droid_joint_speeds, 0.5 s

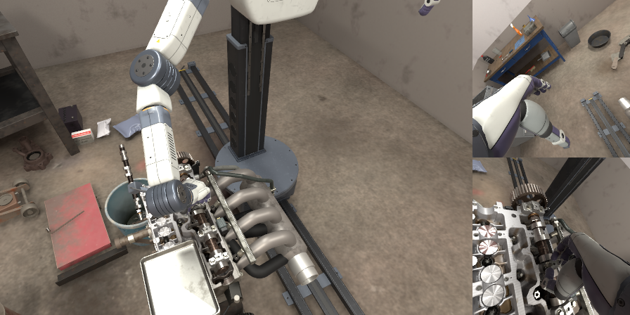R joints 37 45 -42 43 82 -101 -150, 434 -473 746, 0 1 -100, -71 70 1, 7, tips 18 31 106, 18 63 108, 6 44 74, -10 40 66, -21 39 60. L joints 88 3 -49 77 40 -110 50, 626 -12 1258, 0 0 -100, -100 0 0, 96, tips 15 12 123, 21 -106 124, 4 -106 125, -13 -107 122, -28 -104 102. Torso joints 751. Base. Camera 920 -563 1474, -61 29 -74, 44 90 -1

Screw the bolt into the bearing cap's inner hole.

[0.00, 0.00, 0.00, 0.00, 0.00, 0.00, 0.00, 0.97, 0.002, 0.011, -0.001, 0.002, -0.010, 0.000, 0.000, 0.000, 0.000, 0.000, 0.000, 0.000, 0.000, 0.000, 0.000, 0.00, 0.00, 0.00, 0.00, 0.00, 0.00, 0.00, 0.00, 0.000, 0.000, 0.000, 0.000, 0.000, 0.000, 0.000, 0.000, 0.000, 0.000, 0.000, 0.000, 0.000, 0.000, 0.000, 0.000, 0.000, 0.000, 0.000]
